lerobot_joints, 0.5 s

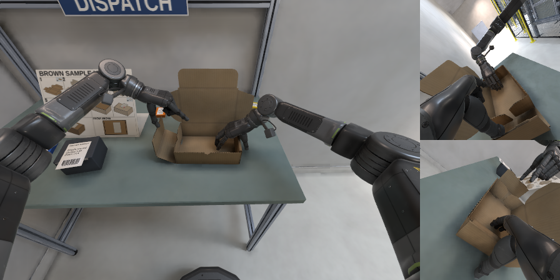R joints 81 31 -85 69 113 -61 -61, 554 -100 15, 5 2 -100, 3 100 3, 96, tips 15 -12 123, 21 105 124, 4 107 125, -13 106 121, -28 104 102. L joints 83 34 -70 60 125 -79 -69, 562 130 144, -1 -28 -96, 4 96 -28, 67, tips 16 7 123, 15 -105 124, 6 -44 74, -10 -40 66, -22 -39 60. Torso joints 294. Base. Head -1 42. Camera 93 -1 508, 72 -1 -70, -1 -100 0
{"right_j1.pos": 80.7, "right_j2.pos": 31.3, "right_j3.pos": -85.4, "right_j4.pos": 68.7, "right_j5.pos": 113.1, "right_j6.pos": -60.9, "right_j7.pos": -61.4, "right_grip.pos": 100, "right_thumb_x.pos": 15.1, "right_thumb_y.pos": -12.2, "right_thumb_z.pos": 123.0, "right_index_x.pos": 21.1, "right_index_y.pos": 105.4, "right_index_z.pos": 124.0, "right_middle_x.pos": 3.9, "right_middle_y.pos": 106.6, "right_middle_z.pos": 124.9, "right_ring_x.pos": -12.9, "right_ring_y.pos": 106.3, "right_ring_z.pos": 121.5, "right_little_x.pos": -28.4, "right_little_y.pos": 104.4, "right_little_z.pos": 102.2, "left_j1.pos": 83.5, "left_j2.pos": 33.6, "left_j3.pos": -69.8, "left_j4.pos": 60.1, "left_j5.pos": 125.3, "left_j6.pos": -78.8, "left_j7.pos": -69.4, "left_grip.pos": 70, "left_thumb_x.pos": 15.5, "left_thumb_y.pos": 7.5, "left_thumb_z.pos": 122.7, "left_index_x.pos": 15.2, "left_index_y.pos": -105.3, "left_index_z.pos": 123.8, "left_middle_x.pos": 6.1, "left_middle_y.pos": -43.6, "left_middle_z.pos": 74.3, "left_ring_x.pos": -9.8, "left_ring_y.pos": -40.1, "left_ring_z.pos": 65.9, "left_little_x.pos": -21.6, "left_little_y.pos": -38.8, "left_little_z.pos": 59.6, "t1.pos": 293.9, "forward.pos": 0.0, "left.pos": 0.0, "turn_left.pos": 0.0, "pan.pos": -0.8, "tilt.pos": 42.1}

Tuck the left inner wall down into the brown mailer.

{"right_j1.pos": 80.7, "right_j2.pos": 30.1, "right_j3.pos": -87.3, "right_j4.pos": 67.7, "right_j5.pos": 111.2, "right_j6.pos": -61.4, "right_j7.pos": -60.3, "right_grip.pos": 100, "right_thumb_x.pos": 15.6, "right_thumb_y.pos": -12.0, "right_thumb_z.pos": 122.5, "right_index_x.pos": 21.2, "right_index_y.pos": 106.3, "right_index_z.pos": 123.7, "right_middle_x.pos": 3.0, "right_middle_y.pos": 102.8, "right_middle_z.pos": 127.2, "right_ring_x.pos": -12.8, "right_ring_y.pos": 106.5, "right_ring_z.pos": 121.4, "right_little_x.pos": -28.6, "right_little_y.pos": 104.6, "right_little_z.pos": 102.2, "left_j1.pos": 87.6, "left_j2.pos": 37.4, "left_j3.pos": -69.7, "left_j4.pos": 51.2, "left_j5.pos": 124.7, "left_j6.pos": -91.0, "left_j7.pos": -76.3, "left_grip.pos": 74, "left_thumb_x.pos": 15.4, "left_thumb_y.pos": 12.0, "left_thumb_z.pos": 123.4, "left_index_x.pos": 15.2, "left_index_y.pos": -105.4, "left_index_z.pos": 123.6, "left_middle_x.pos": 6.1, "left_middle_y.pos": -43.6, "left_middle_z.pos": 74.6, "left_ring_x.pos": -9.8, "left_ring_y.pos": -40.1, "left_ring_z.pos": 66.0, "left_little_x.pos": -21.5, "left_little_y.pos": -38.8, "left_little_z.pos": 59.8, "t1.pos": 294.2, "forward.pos": -0.1, "left.pos": -0.1, "turn_left.pos": 0.0, "pan.pos": -0.9, "tilt.pos": 42.1}
